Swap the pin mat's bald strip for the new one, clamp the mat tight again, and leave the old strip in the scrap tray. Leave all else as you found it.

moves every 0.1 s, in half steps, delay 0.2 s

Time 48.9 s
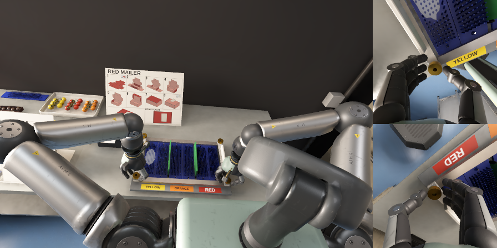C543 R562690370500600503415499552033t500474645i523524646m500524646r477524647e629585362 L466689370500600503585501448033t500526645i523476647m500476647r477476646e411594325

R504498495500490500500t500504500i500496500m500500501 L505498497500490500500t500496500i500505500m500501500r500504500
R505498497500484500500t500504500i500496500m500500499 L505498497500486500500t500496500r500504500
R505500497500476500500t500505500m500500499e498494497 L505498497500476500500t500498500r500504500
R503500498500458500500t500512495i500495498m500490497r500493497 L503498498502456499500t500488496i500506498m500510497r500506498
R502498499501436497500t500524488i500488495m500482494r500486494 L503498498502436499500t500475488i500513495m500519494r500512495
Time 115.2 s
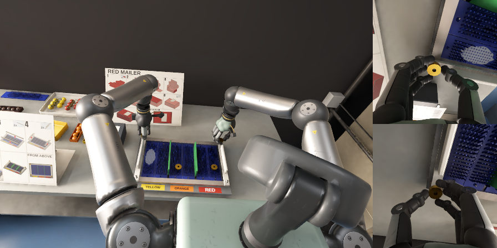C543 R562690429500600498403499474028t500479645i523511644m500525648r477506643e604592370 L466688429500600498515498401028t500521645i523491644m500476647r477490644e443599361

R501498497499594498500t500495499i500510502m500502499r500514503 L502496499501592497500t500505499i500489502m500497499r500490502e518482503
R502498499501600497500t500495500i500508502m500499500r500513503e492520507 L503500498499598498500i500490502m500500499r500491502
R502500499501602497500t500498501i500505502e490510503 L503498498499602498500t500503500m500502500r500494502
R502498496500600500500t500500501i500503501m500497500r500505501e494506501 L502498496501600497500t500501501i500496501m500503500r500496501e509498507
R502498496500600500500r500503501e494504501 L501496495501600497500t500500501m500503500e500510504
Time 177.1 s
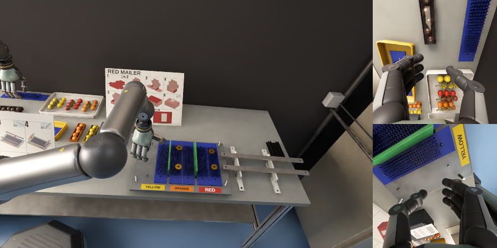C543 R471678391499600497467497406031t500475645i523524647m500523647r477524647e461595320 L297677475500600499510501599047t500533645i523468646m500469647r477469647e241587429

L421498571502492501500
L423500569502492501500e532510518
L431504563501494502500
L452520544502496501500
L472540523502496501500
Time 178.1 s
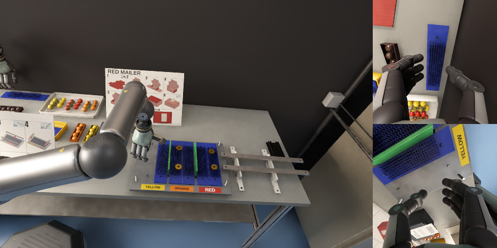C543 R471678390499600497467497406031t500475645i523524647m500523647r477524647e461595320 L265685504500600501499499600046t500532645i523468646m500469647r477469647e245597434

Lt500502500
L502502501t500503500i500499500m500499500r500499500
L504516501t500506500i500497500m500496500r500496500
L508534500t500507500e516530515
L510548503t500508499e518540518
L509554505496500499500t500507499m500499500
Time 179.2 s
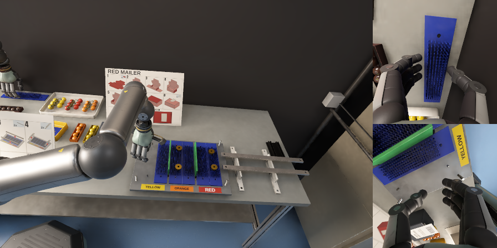C543 R471678390499600497467497406031t500475645i523524647m500523647r477524647e461595321 L268699504500600503499497600054t500536645i523466646m500465646r477465647e243605436

Lt500501500i500501500m500502500r500502500
Lt500496500i500505500m500505500r500505500
Lt500495500
Lt500495500i500505500m500505500r500505500
Lt500499500i500505500m500505500r500505500
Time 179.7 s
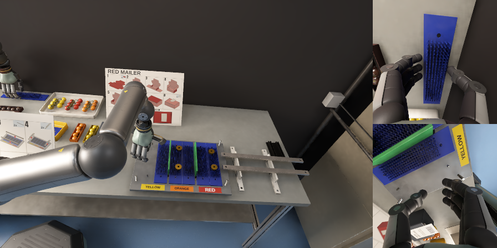C543 R471678390499600497467497406031t500475645i523524647m500523647r477524647e461595321 L268700505500600504499496600051t500535645i523467646m500467647r477467647e243606435

Lt500502500i500505500m500505500r500505500
Lt500497500i500501500m500501500r500501500
Lt500492498i500503499m500503499r500503499
Lt500486496i500505498m500505498r500505498
Lt500486495i500507498m500507498r500507498
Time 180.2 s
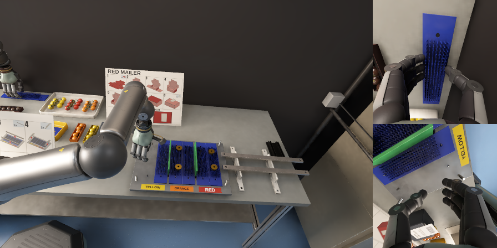C543 R471678390499600497467497406031t500475645i523524647m500523647r477524647e461595321 L268700505500600502499498600041t500530645i523472647m500471647r477471647e244606436

L498500499t500486496i500508498m500509498r500509498
L498484499
L500462500
L502430501
L502406499
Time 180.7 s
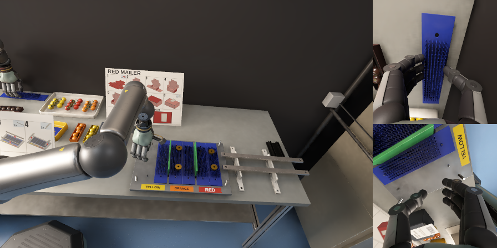C543 R471678391499600497467497406031t500475645i523524647m500523647r477524647e461595321 L267699505500600501499499600038t500527645i523471646m500471646r477471646e244605436

L508402494500504500500
L517416484498512499500
L534446462498524499500
L548474443500538500500
L560488430500548500500
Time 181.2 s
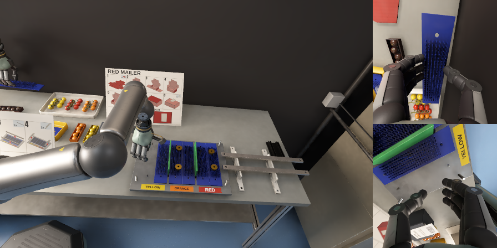C543 R471678391499600497467497406031t500475645i523524647m500523647r477524647e461595320 L269679504500600500503500600038t500527645i523471646m500471646r477471646e246595433

L567494422498552499500
L572496419498554499500
L571498423499554498500
L564498429499552498500
L554498437498544499500
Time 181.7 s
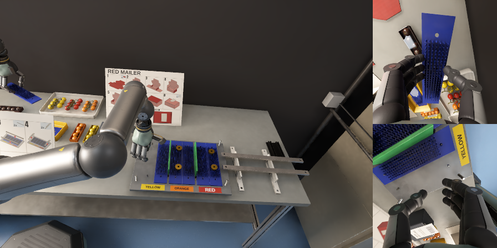C543 R471678391499600497467497406031t500475645i523524647m500523647r477524647e461595320 L286675485499600500546500589038t500527645i523471646m500471646r477471646e240589429

L541498452498532499500
L526498468499520498500
L511498484499510498500
hold
hold
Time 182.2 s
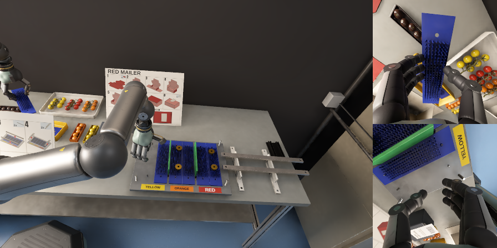C543 R471678391499600497467497406031t500475645i523524647m500523647r477524647e461595320 L300675470500600500575500566038t500527645i523471646m500471646r477471646e241586428

L498498499500500500500
hold
B500498500
B500493501
B500488503
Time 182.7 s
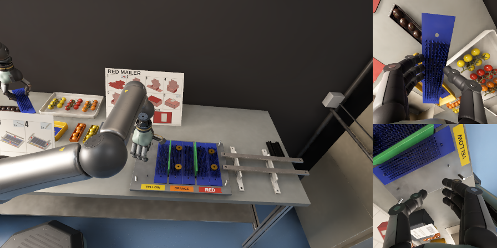C543 R471678391499600497467497406031t500475645i523524647m500523647r477524647e461595320 L300675470500600500576500565038t500527645i523471646m500471646r477471646e241586428

B499483504
B499479505
B499475506
B499470506
B499466507
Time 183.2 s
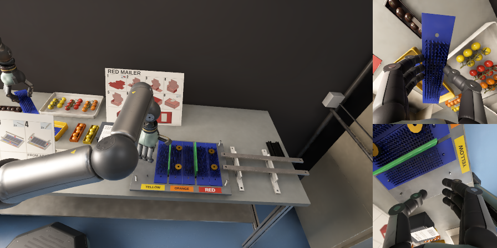C543 R478678390499600497468497405031t500475645i523524647m500523647r477524647e468595319 L306675466500600500575500566038t500527645i523471646m500471646r477471646e247586424

B499461509
B499457510
B499453510
B499449511
B499447512
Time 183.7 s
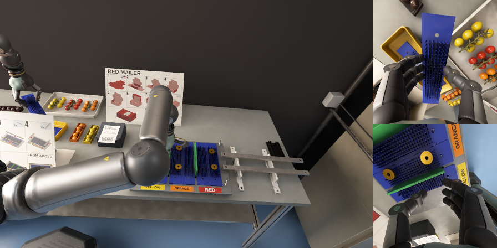C543 R495678387499600497471497404031t500475645i523524647m500523647r477524647e486595317 L321675459500600500573500569038t500527645i523471646m500471646r477471646e262586415

B499444512
B499441513
B498439514
B498435514
B499433514
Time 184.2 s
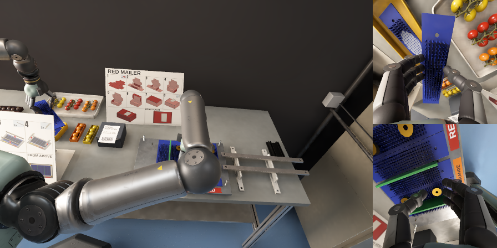C543 R521678385499600497476497403031t500475645i523524647m500523647r477524647e514595314 L343675448500600500569500572038t500527645i523471646m500471646r477471646e286586402

B499432515
B499431516
B499430516
B499428515
B498428516
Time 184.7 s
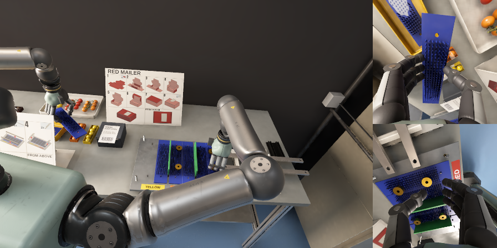C543 R552678384499600497481497402031t500475645i523524647m500523647r477524647e549595313 L371675436500600500565500576038t500527645i523471646m500471646r477471646e316586388

B498429516
B499428516
B499430515
B498429515
B498430516
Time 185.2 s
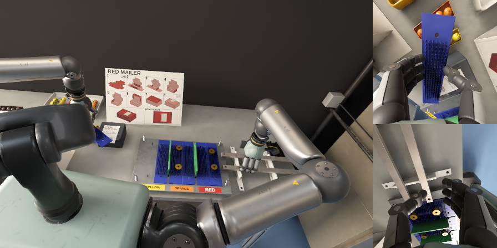C543 R585678384499600497487497401031t500475645i523524647m500523647r477524647e586595314 L401675426500600500560500580038t500527645i523471646m500471646r477471646e349586374

B499432515
B499434514
B499436514
B499439514
B499441513
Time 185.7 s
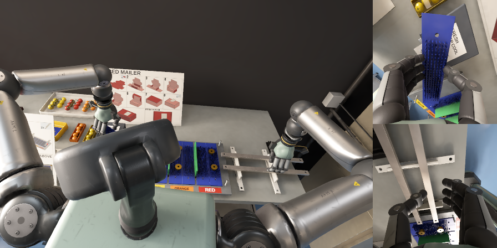C543 R617678387499600497493497400031t500475645i523524647m500523647r477524647e623595316 L431675417500600500556500583038t500527645i523471646m500471646r477471646e382586363

B499445512
B499447512
B498450511
B498454510
B499457509
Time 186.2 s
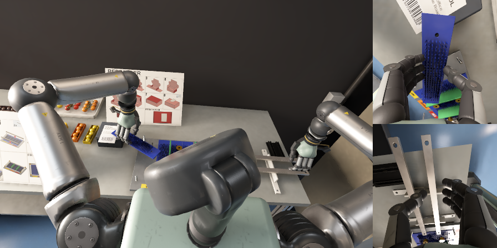C543 R640678390500600497498497400031t500475645i523524647m500523647r477524647e652595321 L453675413500600500552500585038t500527645i523471646m500471646r477471646e409586355

B499461509
B499466508
B499470506
B500474505
B500479505
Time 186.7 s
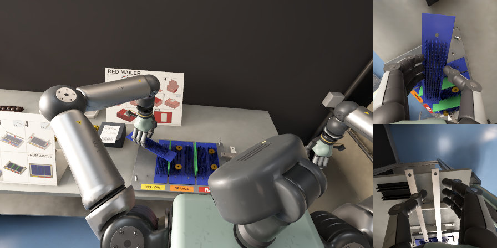C543 R660678394500600497501497400031t500475645i523524647m500523647r477524647e673595324 L472675409500600500549500587038t500527645i523471646m500471646r477471646e429586350

B499484504
B499489503
B500494502
hold
hold
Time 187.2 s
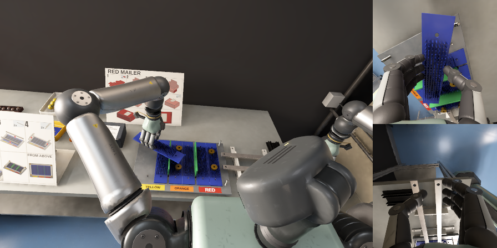C543 R667678395500600497503497400031t500475645i523524647m500523647r477524647e683595326 L480675408500600500547500588038t500527645i523471646m500471646r477471646e439586348

hold
hold
hold
L500498497500512500500
L497500498500528500500
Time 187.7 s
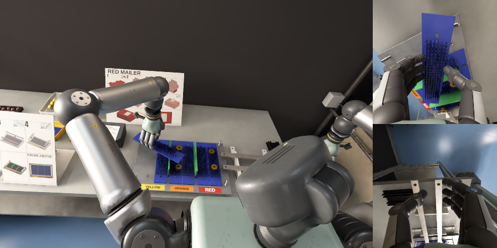C543 R667678395500600497503497400031t500475645i523524647m500523647r477524647e683595326 L479675408500600500547500588038t500527645i523471646m500471646r477471646e439586348

L494500498500548500500
L492500497501564498500
L492502497500574497500
L492502497498580499500e508488499
L494502498500576500500e511484499
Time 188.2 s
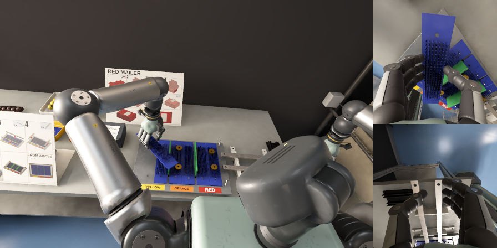C543 R667678395500600497503497400031t500475645i523524647m500523647r477524647e683595326 L479676408500600500574500567038t500527645i523471646m500471646r477471646e439585347

L494500498500568500500
L495500496500550500500
L497498498501534498500
hold
L498498496500504500500
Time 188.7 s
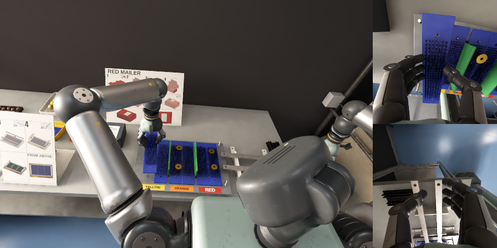C543 R667678395500600497503497400031t500475645i523524647m500523647r477524647e683595326 L477677408500600500600500505038t500527645i523471646m500471646r477471646e441582346

hold
hold
L495510496498500499500
L494522495498500496500
L494534495e488528509
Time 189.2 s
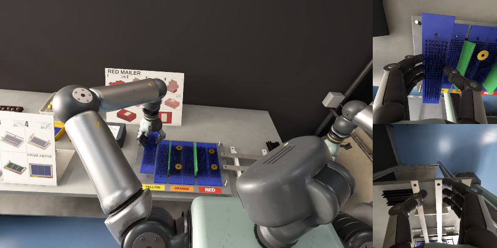C543 R667678395500600497503497400031t500475645i523524647m500523647r477524647e683595326 L477677407500600500600500501038t500527645i523471646m500471646r477471646e440582346

L495538494e486538512
L496534495
L498526496
L500512497
hold
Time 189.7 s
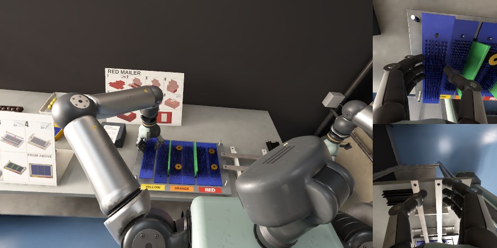C543 R667678395500600497503497400031t500475645i523524647m500523647r477524647e683595326 L476686407502600499600498501038t500527645i523471646m500471646r477471646e437589347

hold
hold
L500502500
L500506500
L501508498500500497500
L501510498
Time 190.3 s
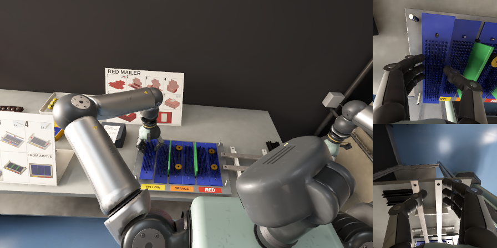C543 R667678395500600497503497400031t500475645i523524647m500523647r477524647e683595326 L476688407502600499600498501038t500527645i523471646m500471646r477471646e437590348

L501510498
L500508497
L500508497
L500508497e498516506
L500508497e495520506
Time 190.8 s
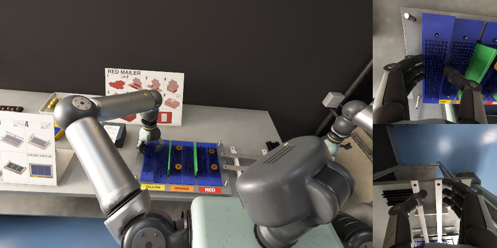C543 R667678395500600497503497400031t500475645i523524647m500523647r477524647e683595326 L477691407503600499600497501038t500527645i523471646m500471646r477471646e437592349

L497508498e497520508
L498508499e501510506
L500510497e504506505
L501508498
L500510497
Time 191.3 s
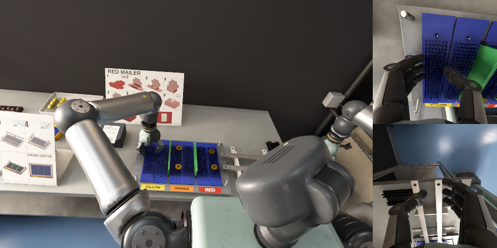C543 R667678395500600497503497400031t500475645i523524647m500523647r477524647e683595326 L477693407503600499600497501038t500527645i523471646m500471646r477471646e436596349

L500510497
hold
L498498499
hold
hold
hold
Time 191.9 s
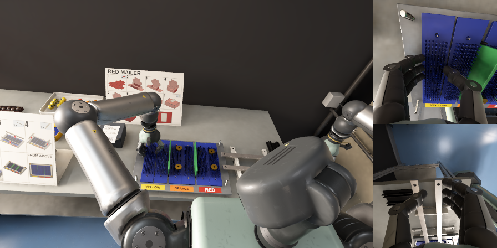C543 R667678395500600497503497400031t500475645i523524647m500523647r477524647e683595327 L477694407503600499600497501038t500527645i523471646m500471646r477471646e436596349

hold
L501500498
L500500497t500493498i500504499m500505499r500505499
Lt500499500i500501500m500501500r500501500
L497500498t500501500i500499500m500499500r500499500
L495500496
L495498496t500501500i500499500m500499500r500499500
L497492498t500501500i500498500m500498500r500498500
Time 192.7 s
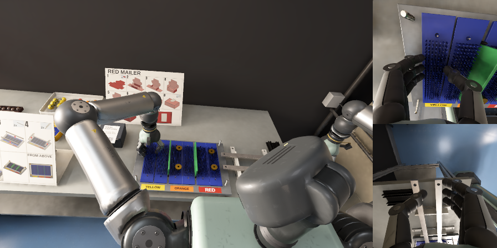C543 R667678395500600497503497400031t500475645i523524647m500523647r477524647e683595326 L476694407503600499600497501040t500528645i523471646m500471646r477470647e435596349

L497484498t500502500
L498470499t500502500i500499500m500499500r500499500
L500460497i500501500
L500454497t500503500i500501500
L498452499i500500501
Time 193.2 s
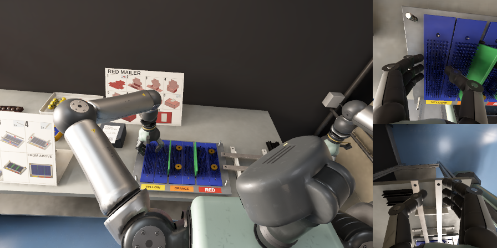C543 R667678395500600497503497400031t500475645i523524647m500523647r477524647e684595326 L476690407503600499600497501044t500530645i523469646m500469646r477469647e435594348

L500458500i500499500
L500470497i500499500
L500484497
hold
hold
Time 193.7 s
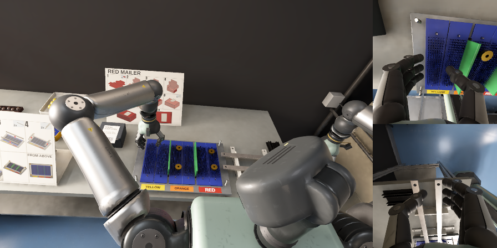C543 R667678395500600497503497400031t500475645i523524647m500523647r477524647e683595326 L476679407503600499600497501046t500533645i523469646m500469646r477469647e436590346

hold
hold
R498498496 L511496496502494501500t500497500i500503500m500503500r500503500
R496498495 L525492494502486501500t500495500i500505500m500505500r500505500
R495498494 L549492489500474500500r500505500
R495498494 L572496485499464502500t500495500i500505500m500505500r500505500
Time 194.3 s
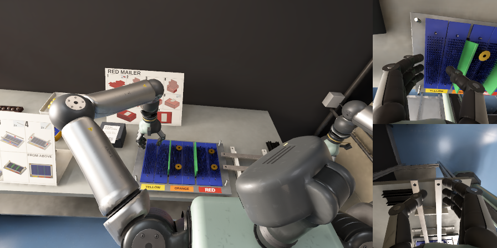C543 R667678395500600497503497400031t500475645i523524647m500523647r477524647e684595326 L478678407502600500600498504045t500532645i523470646m500470646r477470647e436589346

R495498494500502500500 L592498482500456503500t500499500i500500501m500500501r500501500e550482530
R494500491 L601500479500452503500t500496499i500502500m500502500r500502500e560474531
R493500490 L601498479499450502500t500499500i500501500e562486535
R491500488 L601498479500450500500t500498500e562496537
R490502490500502500500 L600498481500450500500t500493498i500504499m500504499r500504499e571486532
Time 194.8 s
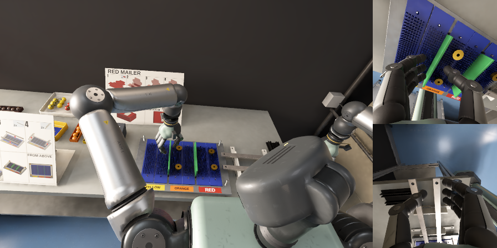C543 R666678394500600497502497400031t500475645i523524647m500523647r477524647e684595325 L501678403500600500591500542035t500527645i523474647m500474647r477475647e446586353

R490502490 L601498479499448502500t500501500i500501500m500501500r500501500e580488531
R492504491 L599498480499448502500t500495499i500503499m500503499r500503499e577502531
R492504491 L601500479500450500500t500502501i500500501m500500501r500499500e577508531
R492506494 L603498481500450500500t500501501e587494521
R494506495 L599498480499450502500r500499501e588496517
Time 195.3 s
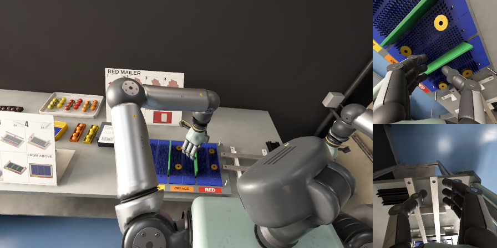C543 R664679392500600497501497400031t500475645i523524647m500523647r477524647e685596324 L529678397499600499561501579029t500524644i523477646m500477646r477477646e466583361

R496506495500502500500 L601498479499448502500e588508517
R498506496 L601500479498448499500e587508511
R497506498 L592500482498452499500e583502503
R497504498 L578502484500460500500e572508502
L551510489500474500500e549516505
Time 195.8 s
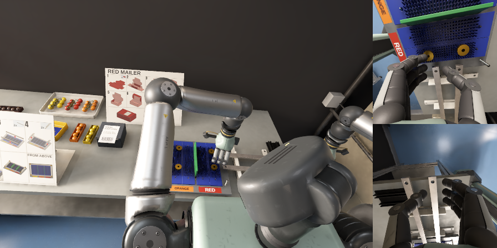C543 R663681391500600497500497400031t500475645i523524647m500523647r477524647e685597324 L555678393499600497522503598031t500525645i523476647m500477647r477476647e489584366

R497500498 L526516492498486499500
L508512496501494498500
L500504497501498498500
hold
hold
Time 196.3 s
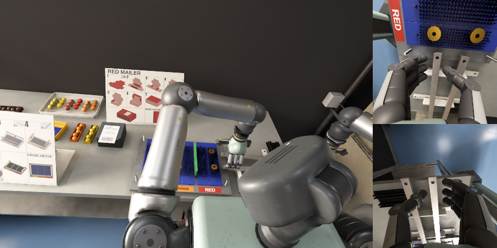C543 R663682391500600497500497400031t500475645i523524647m500523647r477524647e685597324 L568681390500600496499504600031t500525645i523476647m500477647r477476647e501586367

R500498497
hold
hold
L494498498
hold
hold
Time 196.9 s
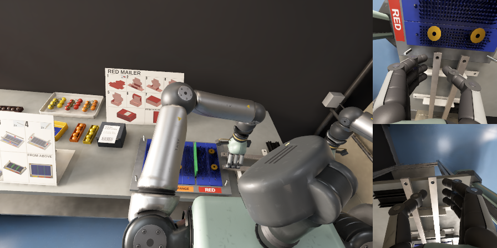C543 R663682391500600497500497400031t500475645i523524647m500523647r477524647e685597324 L568681390500600496499504600031t500525645i523476647m500477647r477476647e501586367

hold
R498512499 L500512500
R497528500 L502528501
R498540503500502500500 L500542503500502500500
R496542505e493508520 L500544503
